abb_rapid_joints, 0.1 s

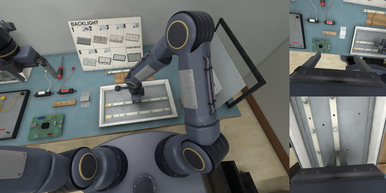R joints -26 54 1 109 -38 32 -28, 388 -13 33, 0 0 -100, 100 -1 0, 11. L joints 2 3 -5 94 -20 81 -4, 388 340 334, 0 0 -100, 0 -100 0, 110. Torso joints 541. Base. Head -8 62. Camera 36 -8 736, 47 -7 -88, -15 -99 0
T_ROB_R: MoveAbsJ [-25.7,53.7,1.3,109.1,-38.0,32.0,-27.9], vmax, fine, tool0;
T_ROB_R: g_MoveTo 10.9;
T_ROB_L: MoveAbsJ [1.8,3.3,-5.1,94.2,-19.9,80.6,-3.9], vmax, fine, tool0;
T_ROB_L: g_MoveTo 110.0;
Set_torso [541.2];
Set_base [0.0,0.0,0.0];
Set_head [-8.5,61.8];

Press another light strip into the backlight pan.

T_ROB_R: MoveAbsJ [-25.8,54.5,0.8,109.1,-38.3,31.1,-27.6], vmax, fine, tool0;
T_ROB_R: g_MoveTo 4.3;
